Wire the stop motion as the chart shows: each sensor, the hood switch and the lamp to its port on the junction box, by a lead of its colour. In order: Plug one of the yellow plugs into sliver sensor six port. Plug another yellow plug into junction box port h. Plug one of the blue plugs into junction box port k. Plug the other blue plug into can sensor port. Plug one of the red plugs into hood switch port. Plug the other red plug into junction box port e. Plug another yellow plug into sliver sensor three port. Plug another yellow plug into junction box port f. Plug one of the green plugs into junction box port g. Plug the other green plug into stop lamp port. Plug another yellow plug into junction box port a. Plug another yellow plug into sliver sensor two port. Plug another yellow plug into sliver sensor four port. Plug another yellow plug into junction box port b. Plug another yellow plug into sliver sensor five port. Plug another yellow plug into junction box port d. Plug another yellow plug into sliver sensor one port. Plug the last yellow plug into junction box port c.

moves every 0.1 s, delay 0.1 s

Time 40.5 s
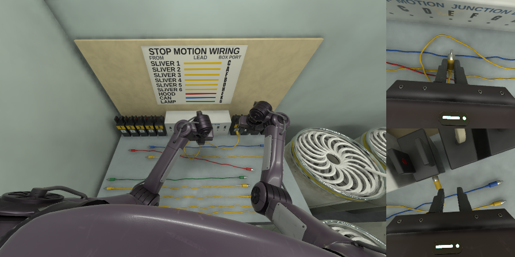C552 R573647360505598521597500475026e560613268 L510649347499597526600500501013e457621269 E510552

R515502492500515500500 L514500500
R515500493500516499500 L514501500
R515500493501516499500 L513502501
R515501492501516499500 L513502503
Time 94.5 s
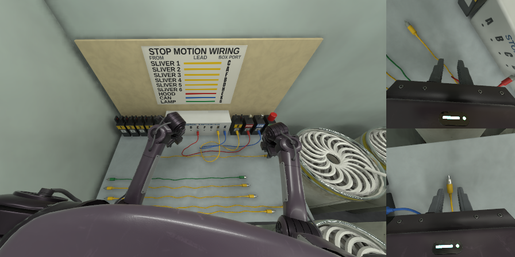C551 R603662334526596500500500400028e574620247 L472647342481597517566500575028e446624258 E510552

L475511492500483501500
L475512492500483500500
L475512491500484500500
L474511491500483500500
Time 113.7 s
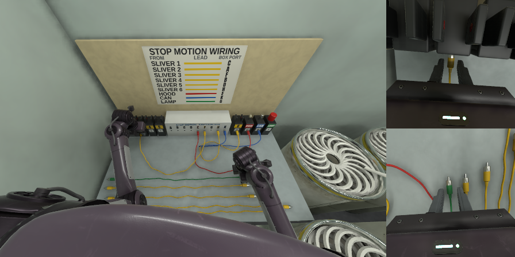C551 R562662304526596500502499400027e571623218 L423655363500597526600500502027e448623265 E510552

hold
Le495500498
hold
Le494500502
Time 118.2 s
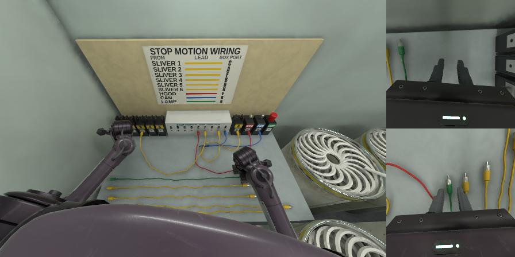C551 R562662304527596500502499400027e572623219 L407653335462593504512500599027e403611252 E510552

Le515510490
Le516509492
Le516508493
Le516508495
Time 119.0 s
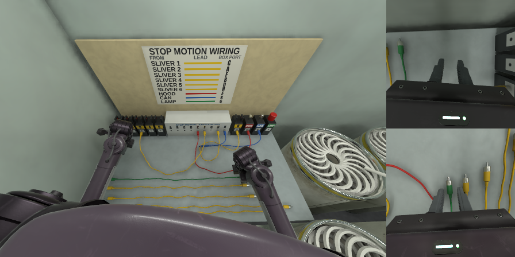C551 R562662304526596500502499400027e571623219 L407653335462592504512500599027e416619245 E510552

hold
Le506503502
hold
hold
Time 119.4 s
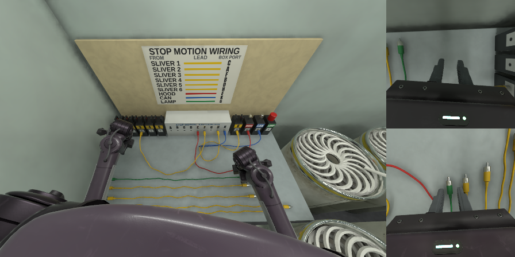C551 R562662304526596500502499400027e571623219 L407653335462592504512500599027e421621245 E510552

hold
L500499498
L500501495500499499500
L500505487500498497500e502500489
L499509477499498495500e502499478
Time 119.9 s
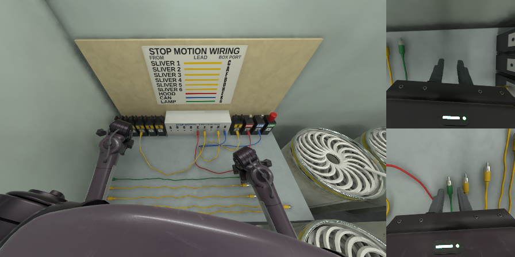C551 R562662304526596500502499400027e571623219 L407654334464593504511500599027e421621244 E510552

L497512467499497494500e505497470
L495512461500496494500e506495464
L491509457500495496500e506493462
L489506457500495497500e505491464
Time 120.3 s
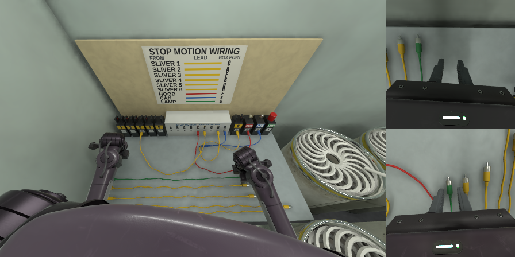C551 R562662304526596500502499400027e571623219 L406659321471596502506500600027e424620231 E510552

L489504460500495498500e504490469
L490502468500496499500
L493500479500497500500e500493485
L497499490
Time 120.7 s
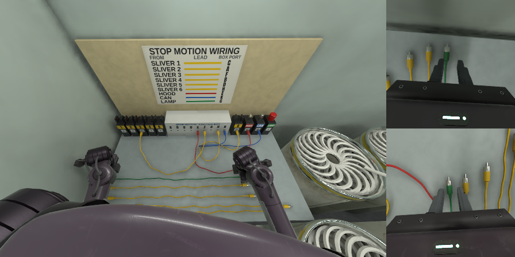C551 R562662304526596500502499400027e571623219 L400661304475597500499499600027e428616217 E510552

hold
hold
hold
R500501499 L499502498
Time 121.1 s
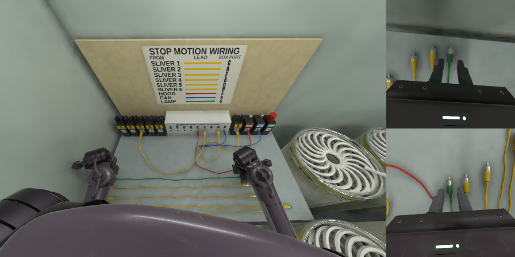C551 R562662304526596500502499400027e571623219 L400661303474597500498500600027e427615215 E510552

R501503499 L499504498
R501505500 L498506499
R500506501501501501500 L498507499
R500507501 L498508498499500501500
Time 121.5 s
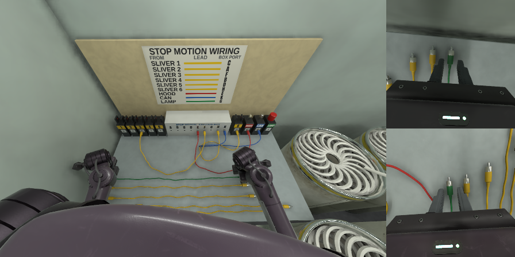C551 R562663305526596500501499400027e571623219 L399663302474597500498500600027e428615215 E510552

R501507499 L498508498
R501507499 L498508498
R502506499 L499507498
R502505499 L499505499
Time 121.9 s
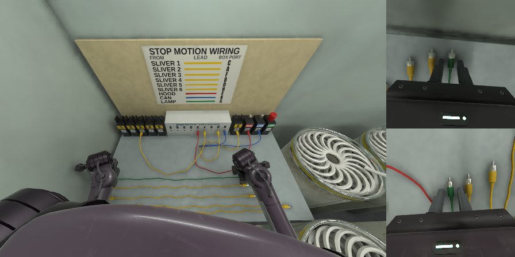C551 R562667305526597500501500400027e572623219 L398667302474596499498501600027e428615215 E510552

R502503499 L499503500
R501501499
L500500499
R500500499501500500473 L500500499500500500473
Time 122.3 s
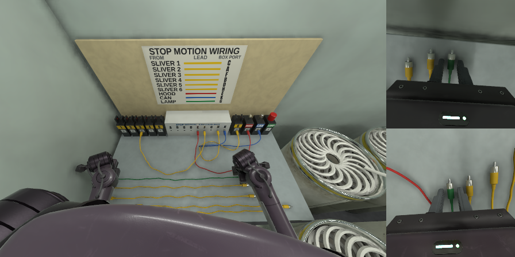C551 R563668305526597500501500400027e573623219 L398668302474596499498501600027e429616216 E510552

hold
hold
hold
hold
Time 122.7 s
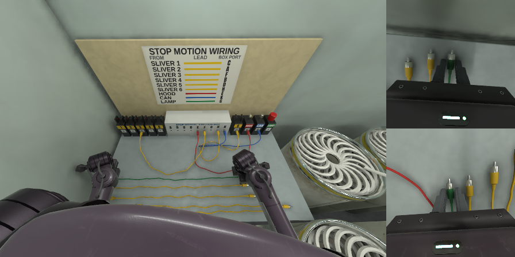C551 R563668305526597501501501400018e573623218 L398668302474596499498501600020e429616216 E510552

hold
hold
hold
R500497499500499500500 L504493499501502500500
R500493499 L507484500501503500500
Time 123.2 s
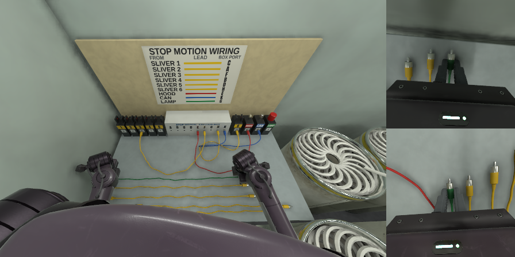C551 R563668305526597501501501400013e573623218 L398668302474596499498501600013e429616216 E510552

R499488499500498500500 L510476501500504499500
R499484499500497500500 L512473501500506499500
R499481500500497500500 L519479505501508500500
R499480501500496500500 L525486509500510500500
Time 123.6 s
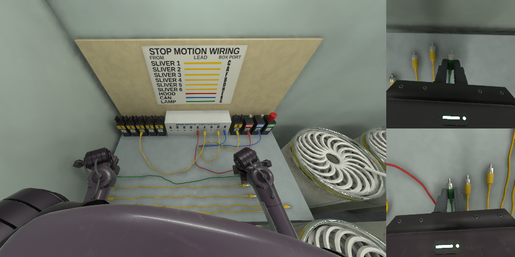C551 R562663305526597502504500400013e572623218 L402659303474597501505500600013e426614214 E510552

R505483505500493500500 L528489511500511500500
R511487509500491500500 L528489512500511500500
R514490511500490500500 L529489512500511500500
R515491512500489500500 L530490511500511499500
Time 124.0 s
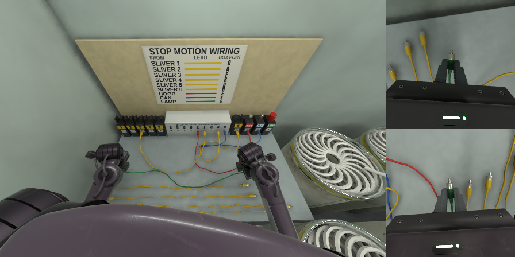C551 R565656308525597504516500401013e569624220 L415653308474596506523500597013e419613217 E510552

R515491512500489499500 L530490511500511499500
R515492512500490499500 L530491511500511499500
R515492512500490500500 L530491511500511500500
R514491513500489500500 L530491511501511500500
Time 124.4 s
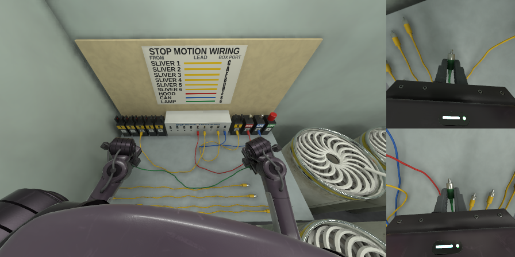C551 R572652314525597508532500405013e567624223 L428649314476597510539500592013e414614224 E510552

R514491512500489500500 L529491510501512499500
R515492512501489500500 L529491509500512499500
R515492512501489500500 L530490509500511500500
R514492513500489500500 L530490510500511500500
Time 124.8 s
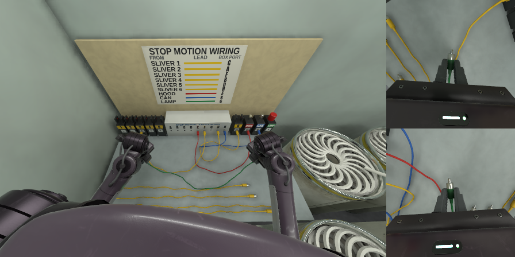C551 R578648320523597513548500412013e564625228 L441645318478597515555500583013e413616232 E510552

R514492513500490500500 L530490510500511499500
R515492512500490500500 L530491510500511499500
R515496512500489500500 L530492510500511500500
R515500512500489499500 L530494511500510500500
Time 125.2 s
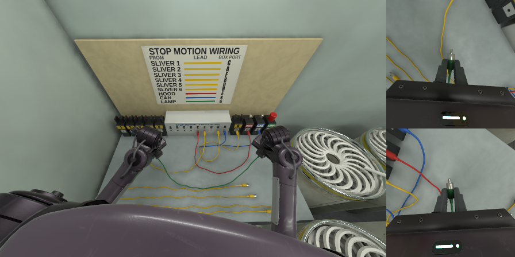C551 R584645326520597516562500421013e561625234 L455641323481597518568500573013e416619242 E510552

R514502511501489500500 L530497511500509500500
R514502511501489500500 L530499511500508499500
R513501512500489500500 L530500511500507499500
R513501511500490500500 L531501510501507500500
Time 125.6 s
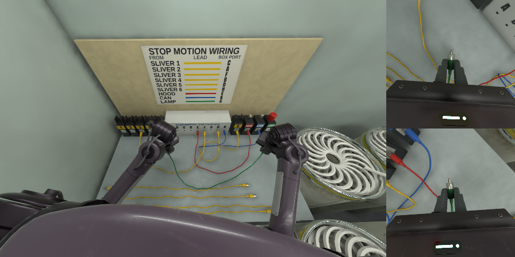C551 R591647331517597519574500433013e560624239 L468640329484597520578500563013e422621253 E510552

R513501510500490500500 L531500511501507500500
R514501509500489499500 L530500511500507499500
R514501510501489500500 L530500511500507499500
R514502510501489500500 L530501511500508500500
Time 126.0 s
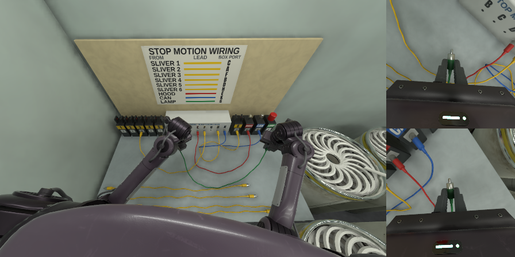C551 R596647336514597521583500445013e560623245 L480641333485597522583500556013e429622261 E510552

R514502510500489500500 L529501512500508500500
R515501511500490500500 L529501512500507499500
R514501511500490500500 L529500511500507499500
R513502510500489499500 L530499511501507500500
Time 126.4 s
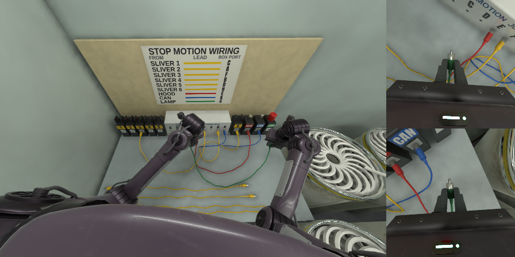C551 R602649341510597524591501459013e561621252 L493642339488597523589500546013e438622269 E510552

R512502510500489499500 L531498511501507500500
R513502511500489500500 L530498511500507499500
R513501512501489500500 L530499511500508499500
R511502512501490500500 L530501511500508500500
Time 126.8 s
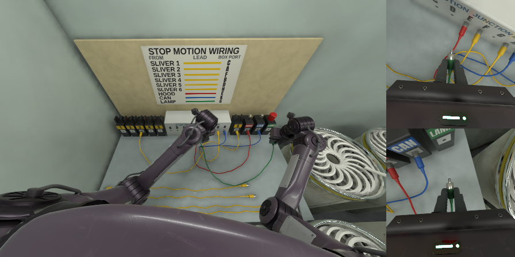C551 R608650346506597524597500476013e565618258 L507641344491597524593500536013e448620275 E510552

R507504513500490500500 L529502511500507500500
R505505515500489500500 L526503512501508499500
R504506516500489500500e521486514 L520510513501511499500
R504505516500490499500 L514517513501515499500
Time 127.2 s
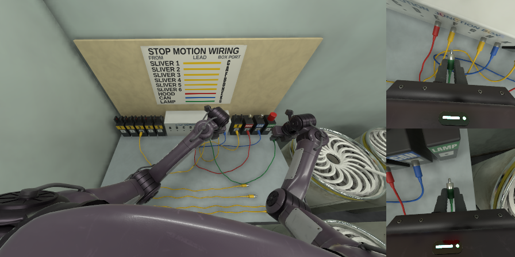C552 R613653353501597525600501494013e570614263 L521643350494596526598500522013e457616280 E510552

R502504515501494499500 L511520513501515499500
R499502514501498500500 L509520514500512500500
R498499511 L505515513500507500500
R499498507 L501510510
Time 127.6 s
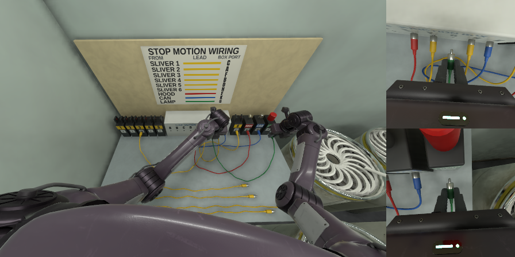C552 R614655360499597526600500502013e577609267 L527652357499597526600500502013e461615281 E510552

L498505505
hold
hold
L499499499
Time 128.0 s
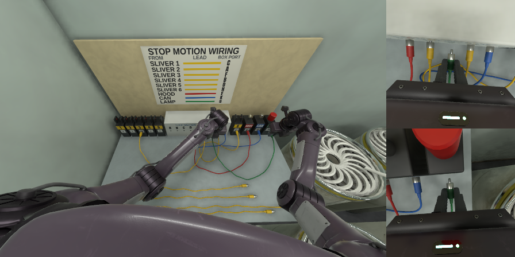C552 R614655362499597526600500502013e578608268 L527654359500596527600500501013e461614282 E510552

hold
hold
R498498500 L498499499
R497498499 L497499499
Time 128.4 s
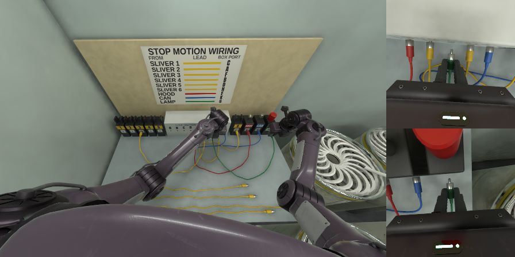C552 R614655362499597526600500502013e578608268 L527654359500596527600500501013e461614282 E510552

R497498499
hold
hold
hold
R500499501 L499500501
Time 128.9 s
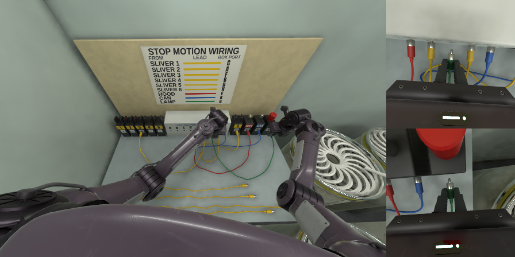C552 R613655362499597526600500502013e578608269 L526654359500596527600500502013e461614282 E510552

R500499503 L498500504
R500498503 L498500505
R499498502 L499500504
hold
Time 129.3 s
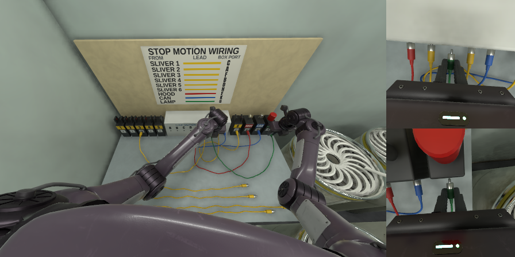C552 R614655363499597526600500502013e579607270 L526655361500596526600500502013e462613283 E510552

R499498499
hold
hold
R498498500
hold
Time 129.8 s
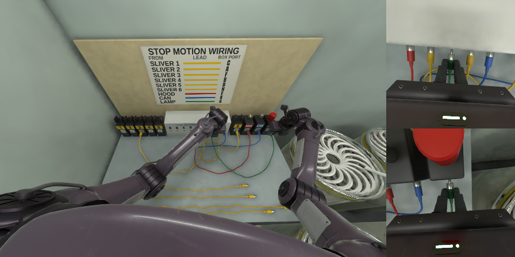C552 R614655364499597526600500502013e579607270 L526655361500596527600500501013e462613283 E510552

R498499501
R498499502
R498499503
R499499505
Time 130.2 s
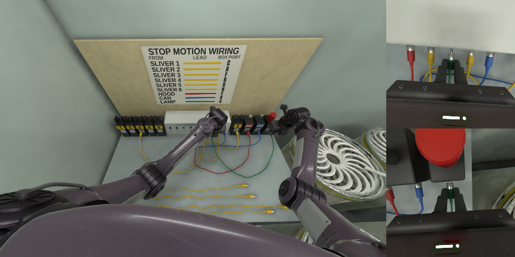C552 R614655365499597525600500502013e580607270 L526655362500596527600500502013e462613284 E510552

R499499506
R499499507
R498499508
R498499508
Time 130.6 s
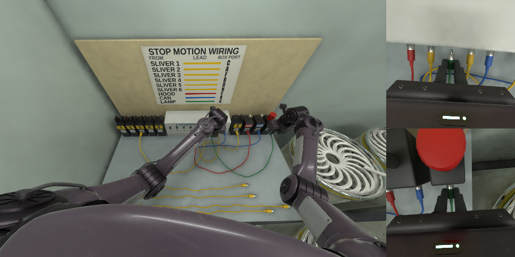C551 R614655367499597525600500502013e581605273 L526655362500596527600500502013e462613284 E510552

R498499507
R498499509
hold
hold
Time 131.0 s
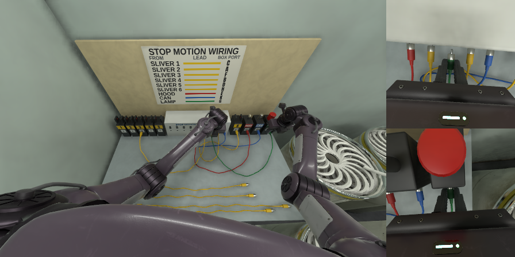C551 R614655368499597524600500502013e581604275 L527655363500596527600500501013e463613285 E510552

R499499507
R499499505
R498499503
R498499501
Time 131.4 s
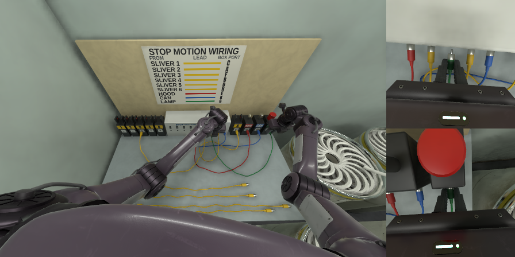C551 R614655368499597524600500502013e581604274 L527655363500596527600500501013e463613285 E510552

R498499500
R498499498
hold
hold
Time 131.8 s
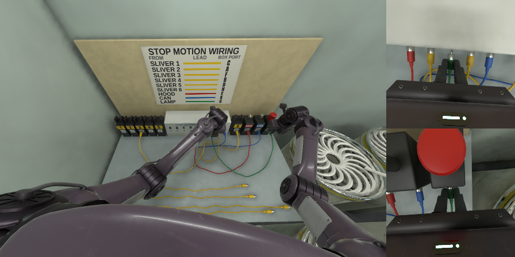C551 R614655366499597525600500502013e580605272 L526655362500596526600500501013e462613284 E510552

R498499497
R498499496
hold
hold
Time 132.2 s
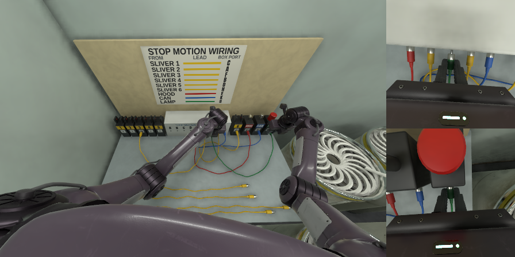C552 R613655366499597526600500501013e580606270 L526655361500596526600500502013e462613283 E510552

R498499496499500500514
hold
hold
hold
R499497498
